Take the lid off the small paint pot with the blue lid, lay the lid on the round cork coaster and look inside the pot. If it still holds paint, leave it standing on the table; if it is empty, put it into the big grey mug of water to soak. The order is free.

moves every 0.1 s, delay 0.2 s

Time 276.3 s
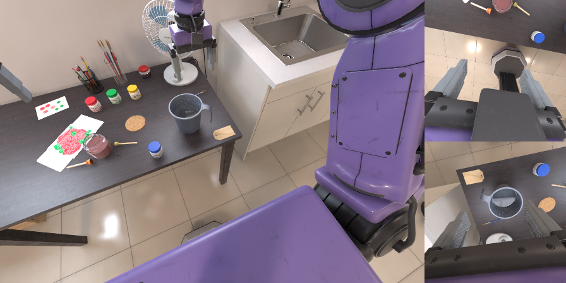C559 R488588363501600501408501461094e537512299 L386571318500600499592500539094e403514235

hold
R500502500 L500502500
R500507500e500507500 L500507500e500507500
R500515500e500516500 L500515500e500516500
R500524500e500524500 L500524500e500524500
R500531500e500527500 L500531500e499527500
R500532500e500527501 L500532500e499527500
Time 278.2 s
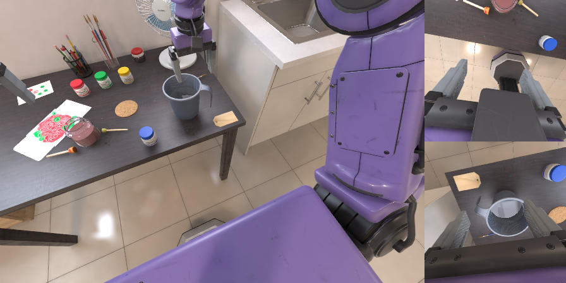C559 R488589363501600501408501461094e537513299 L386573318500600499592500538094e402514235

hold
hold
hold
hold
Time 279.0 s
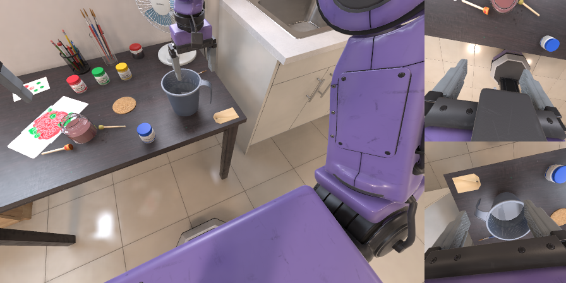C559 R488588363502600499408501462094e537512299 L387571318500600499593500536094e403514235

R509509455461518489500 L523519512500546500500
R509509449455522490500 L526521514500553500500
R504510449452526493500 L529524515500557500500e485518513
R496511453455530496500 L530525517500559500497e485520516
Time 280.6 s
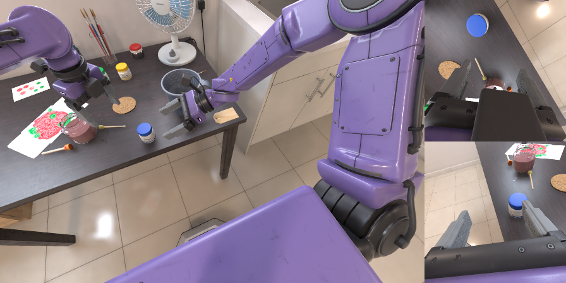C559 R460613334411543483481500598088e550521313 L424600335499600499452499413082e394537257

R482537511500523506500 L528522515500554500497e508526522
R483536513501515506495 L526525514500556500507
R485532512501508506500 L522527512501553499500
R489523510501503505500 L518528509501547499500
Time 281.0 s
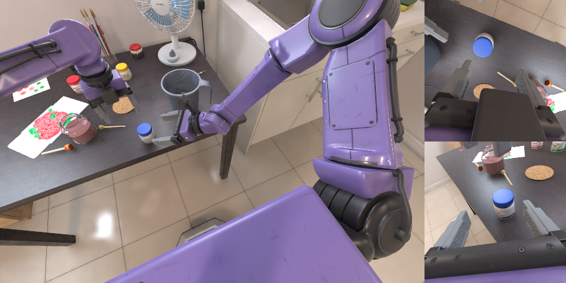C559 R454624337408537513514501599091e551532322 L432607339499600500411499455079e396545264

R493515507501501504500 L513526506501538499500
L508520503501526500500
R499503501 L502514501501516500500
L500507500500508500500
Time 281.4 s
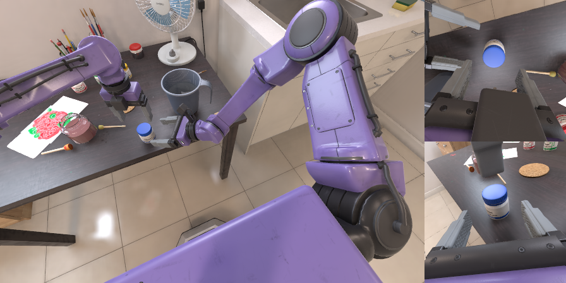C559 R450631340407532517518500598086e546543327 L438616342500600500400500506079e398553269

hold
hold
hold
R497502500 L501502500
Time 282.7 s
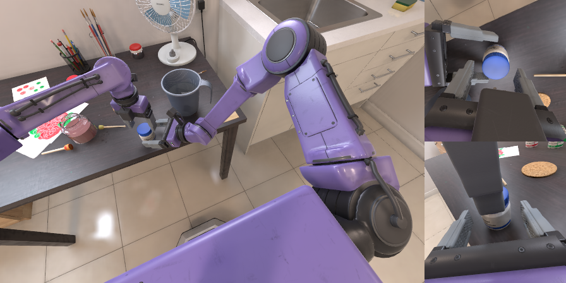C559 R439637343407531517518500598083e538551329 L439628342500600500401500517072e398561271

L501504500
hold
hold
hold
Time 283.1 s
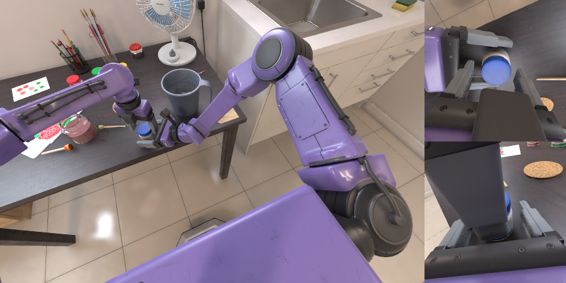C559 R434639344407531517518500598080e534554329 L439631342500600500401500517072e398563272

R500500500500500500460 L500500500500500500460
R500500500500500500460 L500500500500500500460
R500500500500500500460 L500499500500500500460
R499500500500500500490 L501499499500500500490
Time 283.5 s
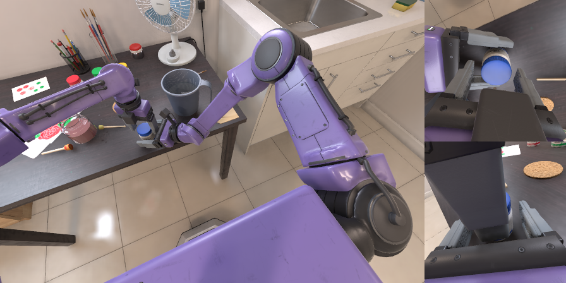C559 R434639344407531517518500598065e534554329 L439631343500600500401500517067e398563272

R499500500500500500490 L501499500500500500490
R499500500500500500490 L501499500500500500490
hold
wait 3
L501500499500497499500
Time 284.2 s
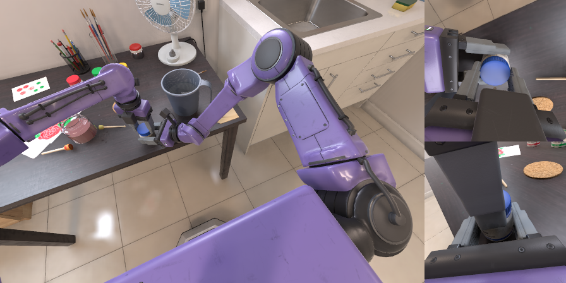C559 R434639344407531517518500598053e534554329 L439631343499600500401499517050e398563272

L501500499500493499500
L501500499500484499500
L500499500500474500500e500495498
L500499500500460500500e502492500
L500498500500449500500e503488500
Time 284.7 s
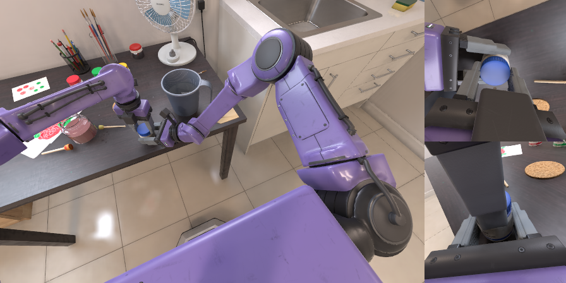C559 R434639344406531516517500599052e534554329 L439631342500600500400500508050e398562272

L500498500500440500500e505484500
L501499500500435500500e507482500
L501499499500432500500e509481500
L500499499500431500500e510480500
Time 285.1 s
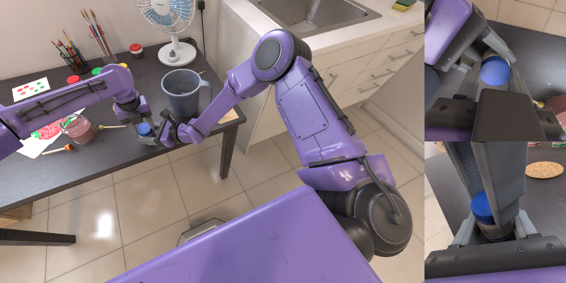C559 R434640344406531517518500598052e534554329 L439631343499600500412500452050e399559272

L500499499500430500500e511480500
L500499499500430500500e512480501
L500499500500430500500e513480502
L501499500499430500500e515480502
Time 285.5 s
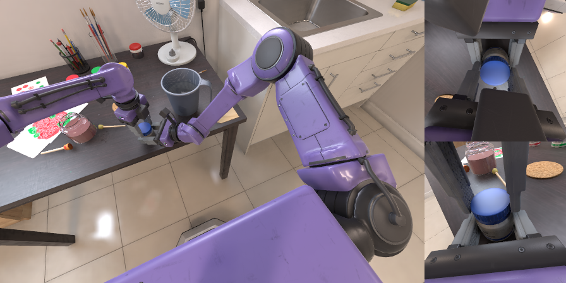C559 R434639344406531517518500598052e534553329 L439630343499600500473500404050e402552272

L501499500499430500500e517480502
L501499499499430500500e518481501
L501499499500430500500e519482501
L501499499500430500500e520483501
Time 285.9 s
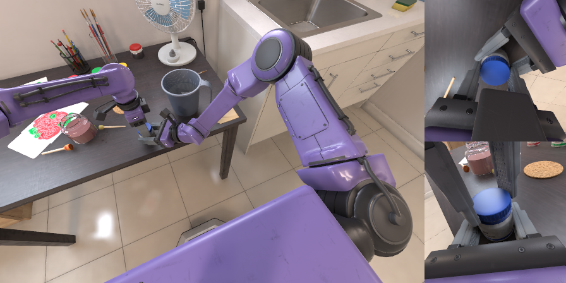C559 R434640344407531517518501598052e534554329 L439631344499600500551500414050e406546272

L500499500499430500500e521483501
L500499500499430500500e522484501
L500499500499430500500
L501499500500430500500
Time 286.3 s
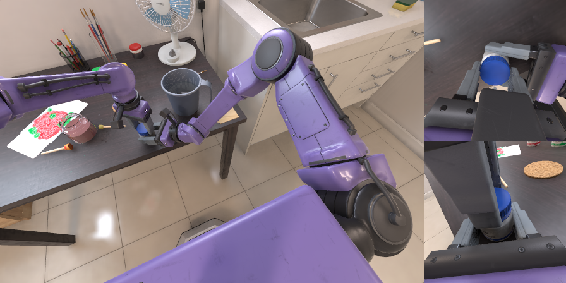C559 R434639344407531517518501598052e534554329 L439631344500600499598500478050e413539272

L501498499500430500500
L501498500500430500500
L501498500500430499500e524491500
L501498500500430499500e523493500
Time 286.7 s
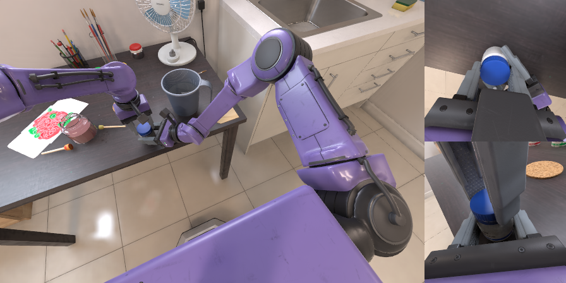C559 R434639344407531517518501598052e534554329 L438631344500600500583500556050e422534272

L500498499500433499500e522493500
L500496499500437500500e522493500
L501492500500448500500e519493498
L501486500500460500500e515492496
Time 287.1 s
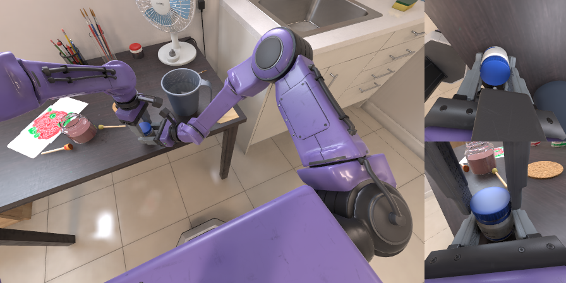C559 R434639344407532517518500598052e534553329 L438630343501600500518500598050e430531272

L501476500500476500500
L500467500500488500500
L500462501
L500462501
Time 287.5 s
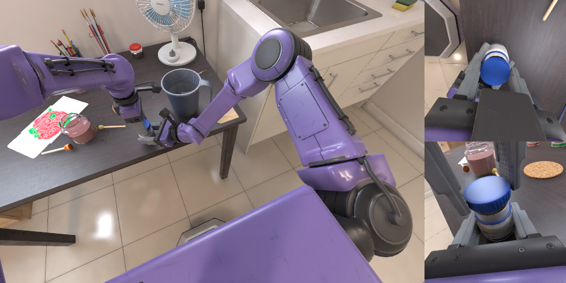C559 R434639344407531517518500598052e534554329 L438625343501600501474500597050e436528271

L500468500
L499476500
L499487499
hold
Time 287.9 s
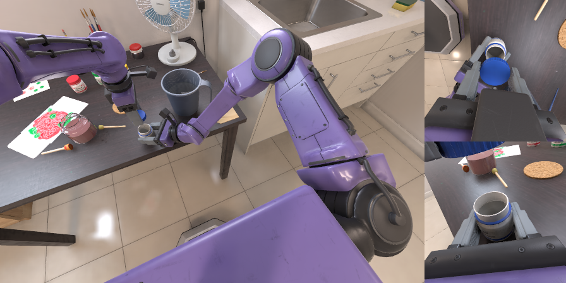C559 R434639344407531517518500598052e534554329 L438613343501600501472500596051e436524267

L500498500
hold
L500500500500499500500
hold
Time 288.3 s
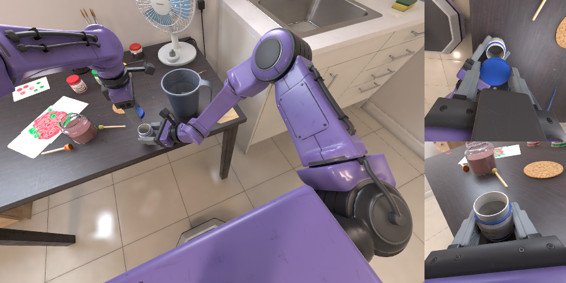C559 R434639344407531517518500598052e534554329 L438611343501600500472500596050e436523266

hold
hold
L497501503499504501500
L493502507499510502500
L485505515499519505500
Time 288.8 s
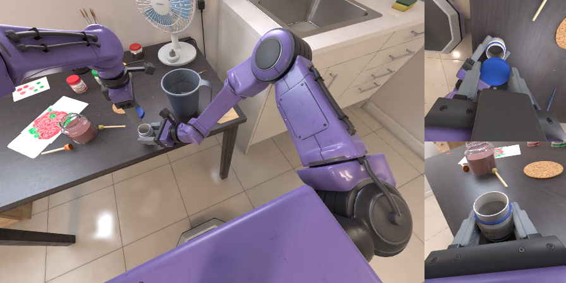C559 R434639344407531517518500598052e534554329 L438611343501600500471500596050e436523266

L477508523499527508500
L469511531500536511500
L463512538501543513500
L461513544503548514500
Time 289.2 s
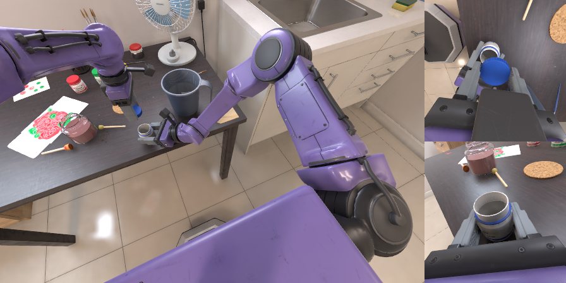C559 R434639344407531517518500598052e534554329 L434612347496600499489500599050e435527270

L460513548505549514500
L461513550508549513500
L462514549509547512500
L464518544509541510500
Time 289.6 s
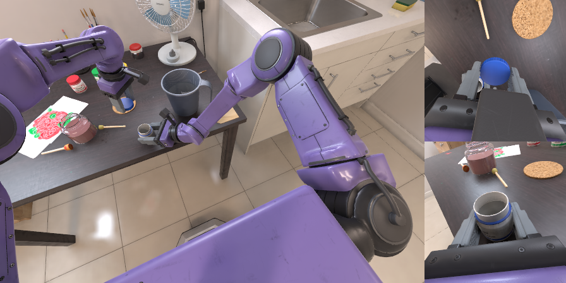C559 R434639344407531517518500598052e534554329 L422616361483598507539501592050e432538277

L468523538508533508500
L473528530507523505500
L480529524505514503500
L486525516
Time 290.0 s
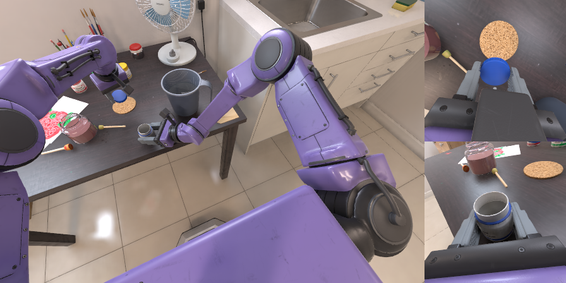C559 R434639344407531517518500598052e534554329 L411622377480595525578500563050e426550281

L491519511
L495511505501501501500
L498505502
hold
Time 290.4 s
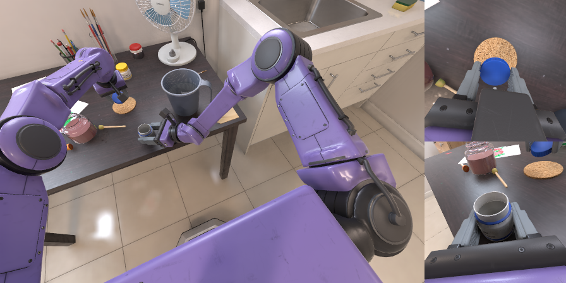C559 R434639344407531517518500598052e534554329 L405630383481593531585500553050e424562284

hold
L500503500
L501507499
L501515498
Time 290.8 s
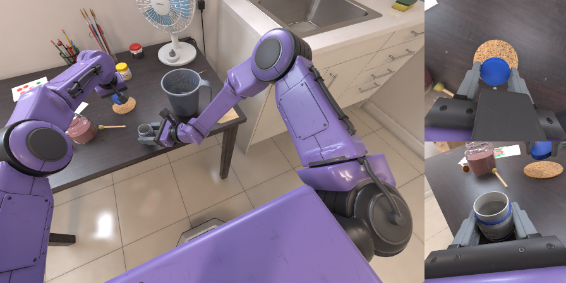C559 R434639344407531517518500598052e534554329 L405632384481593531585500552050e425564284

L501519498
L501521499
L501518500
L500513501
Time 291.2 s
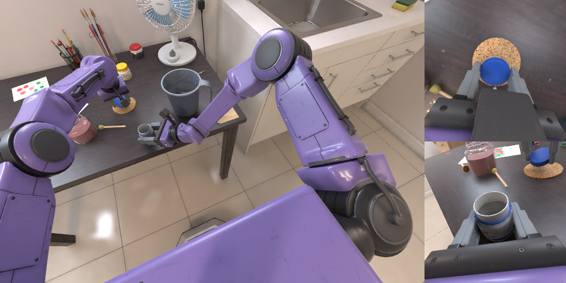C559 R434639344407531517518500598052e534554329 L405636383480593531585500552050e425565284

L499508501
hold
L500504500500500500524
hold
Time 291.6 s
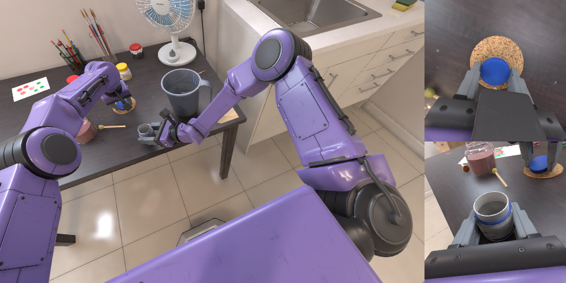C559 R434639344407531517518500598052e534554329 L405640384481593531585500552050e425569285

hold
hold
R500500499500500500514 L500498500
R500500500500500500508 L499495500
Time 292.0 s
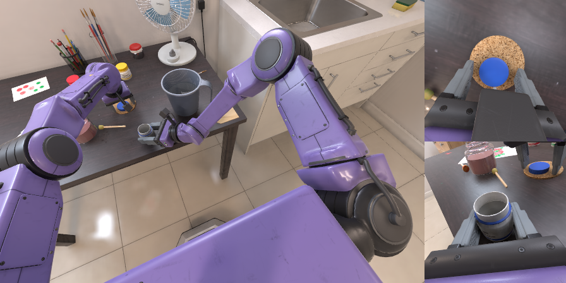C559 R434639344407531517518500598052e534554329 L405641383481593531585500552074e425570285

R500500500500500499514 L498489499
R500499500500500498500 L492479496500500500505
R501499500499500495508 L484468492500500500508
R500498500498500488500 L471460488e477464488
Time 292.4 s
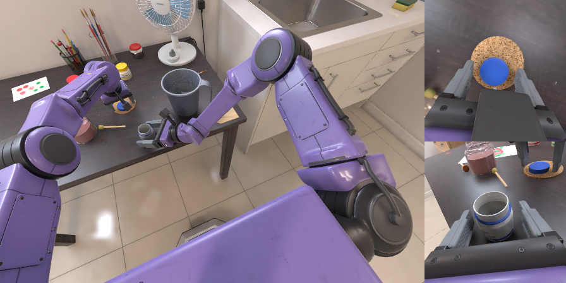C559 R434639344407532517518500598078e534554329 L405639383481593531585500552074e425569284

R500496500496500480500 L460454484500500500506
R500495500495500470500 L451451479
R502495499493500464500 L447449476500500499505
R504493500493500460500 L450451476
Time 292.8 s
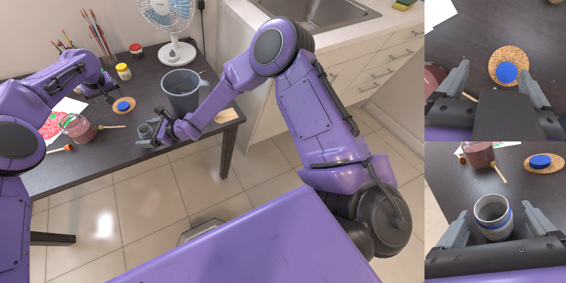C559 R434639344412546516518501598086e531548326 L395627379480593531585500552088e419558281

R506491500493501459500 L458455479
R507489502494501458500e494500497 L470466485
R508488500493501458503e477504491 L479477491
R506488498492500459500e462508484 L487488495
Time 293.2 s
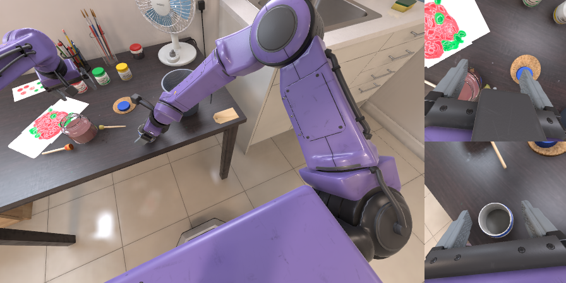C559 R435637344441580510519501598086e529538321 L379611372481593532585499552093e409547274

R505488496492500461490
R504490495493500468500
R503493496494500476494
R503497497496500485500 L501500500
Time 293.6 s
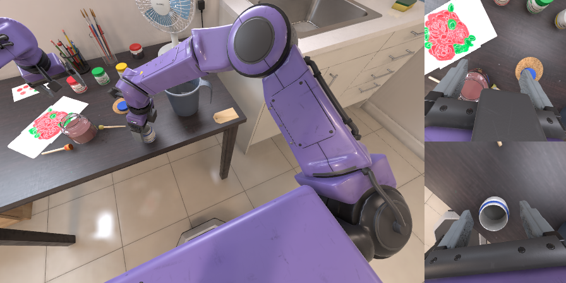C559 R438633344483599503520500598079e520540317 L374606370481593531585500552093e407545272

R502500498
hold
hold
hold
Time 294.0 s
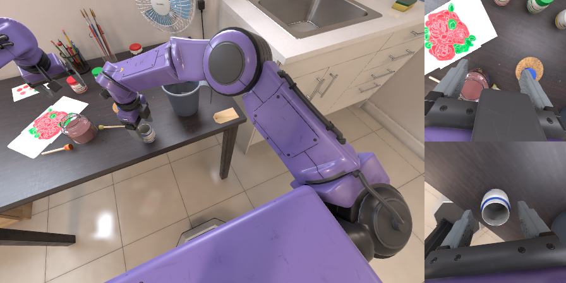C559 R438632343500600498520502598075e510545313 L374606370481593531585500552093e407545272

R500501500500500500460
R500501500500500500460
R500500500500500500460
R501500500500500500490
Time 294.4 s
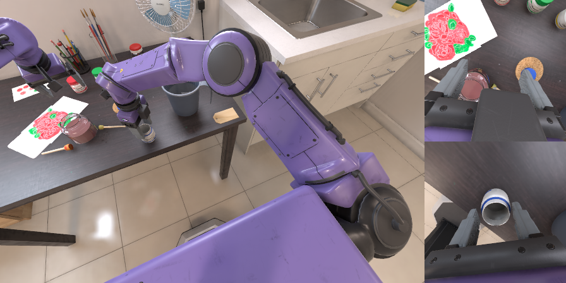C559 R438633343500600498520502598044e510545313 L374606370481593531585500552093e407545272

R501500500500500500490
R500497500500500500490
R500493500
R502484503
R506475508
R511462514
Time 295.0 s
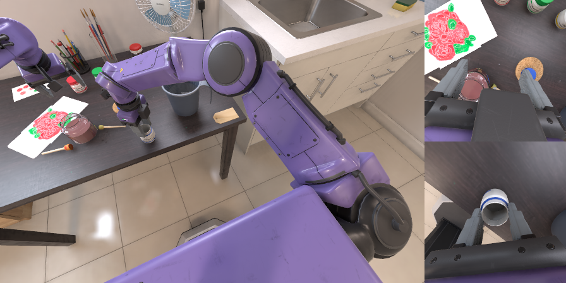C559 R438632343501600498520501598043e510545313 L374606370481593531585500552093e407545272

R516452520
R522443526
R526439531e519477498
R528440535
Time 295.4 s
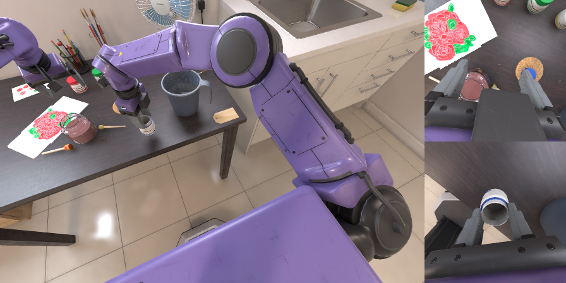C559 R441621347500600499520501598043e514540313 L374606370481593531585500552093e407545272

R528444538
R530452541
R533462545
R537476548
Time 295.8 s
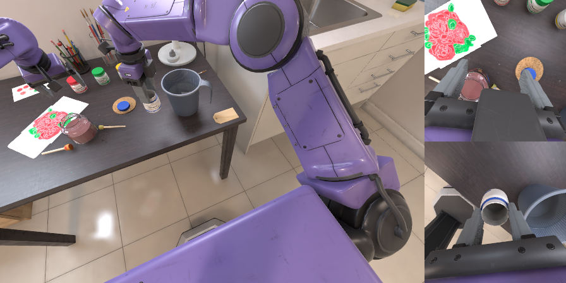C559 R450601358500600498520502598043e520533313 L374606370481593531585500552093e407545272

R539489549
R537499544
R531505537
R522508526
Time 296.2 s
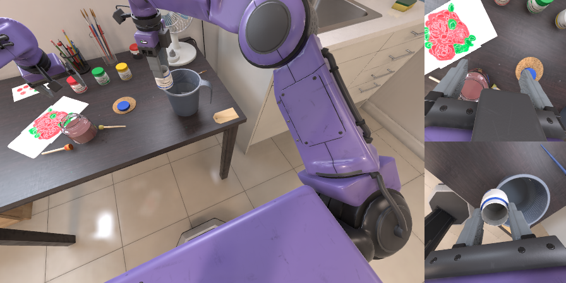C559 R462591373500600498520502598043e524535316 L374606370481593531585500552093e407545272

R513508515
R506506507
hold
hold
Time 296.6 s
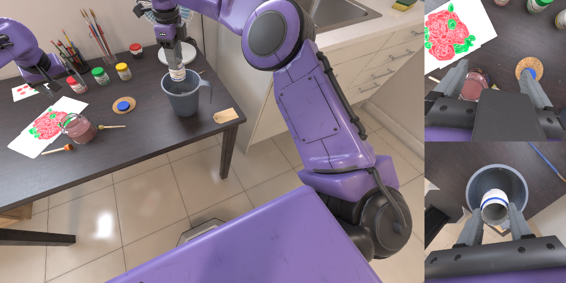C559 R471593383500600498520502598043e526539320 L374606370481593531585500552093e407545272

hold
R500504499
R501509499
R501519498
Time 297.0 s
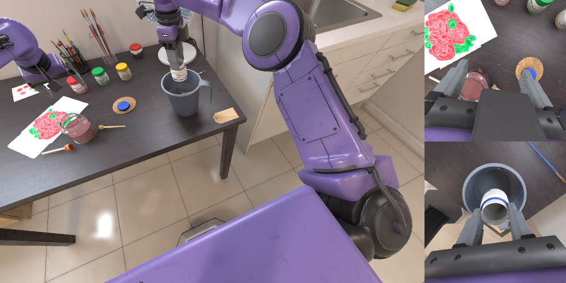C559 R471594384501600498520501598043e526540320 L374606370481593531585500552093e407545272

R501529498
R500539498e504505504
R500544498
R500545498
